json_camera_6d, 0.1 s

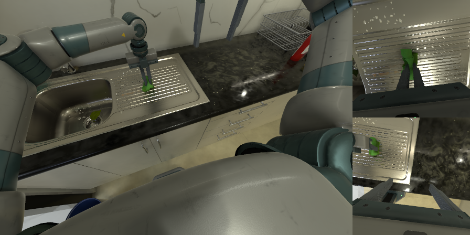R 137 -286 430, 0 53 85, 94 -29 18, 128. L -152 -188 640, -1 53 85, 94 -29 19, 12. Camera 461, 0 -53 -85
{"right": {"position": [0.137, -0.286, 0.430], "rotation": [-0.339, -0.800, 0.495, 0.941, -0.287, 0.180], "gripper": 0.128}, "left": {"position": [-0.152, -0.188, 0.640], "rotation": [-0.348, -0.797, 0.494, 0.937, -0.292, 0.189], "gripper": 0.012}}

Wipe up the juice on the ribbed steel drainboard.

{"right": {"position": [0.137, -0.287, 0.431], "rotation": [-0.339, -0.800, 0.495, 0.941, -0.287, 0.179], "gripper": 0.128}, "left": {"position": [-0.124, -0.195, 0.648], "rotation": [-0.346, -0.798, 0.493, 0.938, -0.294, 0.183], "gripper": 0.006}}
